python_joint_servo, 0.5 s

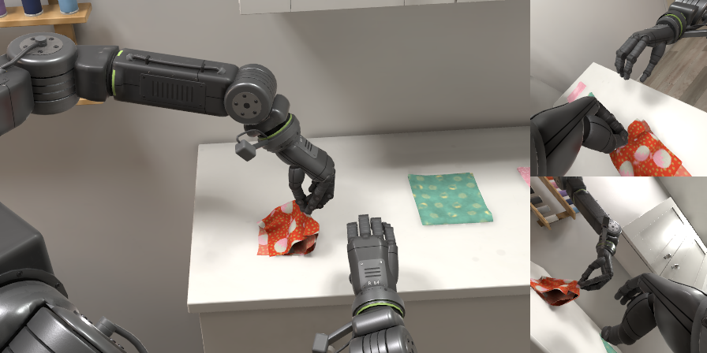R joints 24 51 -45 101 -153 -15 -161, 564 -144 921, 69 54 -49, 30 40 86, 44, tips 12 11 104, 18 68 105, 3 68 105, -11 68 102, -24 69 92. L joints 88 18 -96 74 92 -50 -1, 591 -27 920, -7 5 -100, -55 83 8, 0, tips 11 -34 104, 16 -40 105, 3 -44 105, -11 -38 102, -23 -40 92. Torso joints 695. Camera -63 -586 1606, 57 57 -59, 68 -73 -4
right.servo_j([0.419, 0.897, -0.785, 1.769, -2.671, -0.258, -2.803])
right.gripper.move(0.044)
right.move_thumb(0.012, 0.011, 0.104)
right.move_index(0.018, 0.068, 0.105)
right.move_middle(0.003, 0.068, 0.105)
right.move_ring(-0.011, 0.068, 0.102)
right.move_little(-0.024, 0.069, 0.092)
left.servo_j([1.534, 0.309, -1.678, 1.284, 1.609, -0.880, -0.013])
left.gripper.move(0.000)
left.move_thumb(0.011, -0.034, 0.104)
left.move_index(0.016, -0.040, 0.105)
left.move_middle(0.003, -0.044, 0.105)
left.move_ring(-0.011, -0.038, 0.102)
left.move_little(-0.023, -0.040, 0.092)
torso.move(0.695)

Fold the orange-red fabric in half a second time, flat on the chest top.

right.servo_j([0.420, 0.897, -0.786, 1.769, -2.671, -0.257, -2.803])
right.move_index(0.018, 0.067, 0.105)
left.servo_j([1.747, 0.505, -1.720, 1.673, 1.645, -1.149, 0.223])
left.move_thumb(0.015, -0.048, 0.098)
left.move_index(0.016, -0.031, 0.100)
left.move_middle(0.004, -0.040, 0.104)
left.move_ring(-0.011, -0.039, 0.102)
